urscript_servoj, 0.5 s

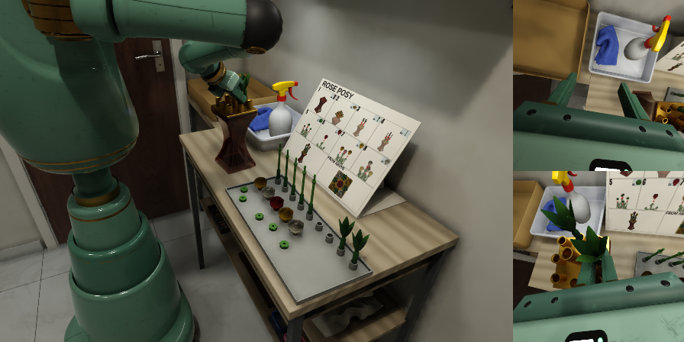R joints 88 30 -114 124 49 -86 124, 450 -69 1054, 68 17 -71, 25 -97 1, 11. L joints 84 48 -75 94 101 -98 68, 566 262 1162, 38 -4 -93, -12 -99 0, 70. Torso joints 458. Base. Camera -7 -906 1393, 45 72 -53, 85 -52 1
servoj([1.5384, 0.5217, -1.9893, 2.1658, 0.8588, -1.5087, 2.1689]) # right
rq_move(230) # right
servoj([1.4635, 0.8300, -1.3028, 1.6436, 1.7595, -1.7133, 1.1953]) # left
rq_move(92) # left
set_torso([0.458])
set_base([0.000, 0.000, 0.0000])

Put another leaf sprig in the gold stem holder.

servoj([1.5425, 0.5202, -1.9876, 2.1707, 0.8752, -1.5187, 2.1675]) # right
rq_move(207) # right
set_base([0.000, 0.000, -0.0001])
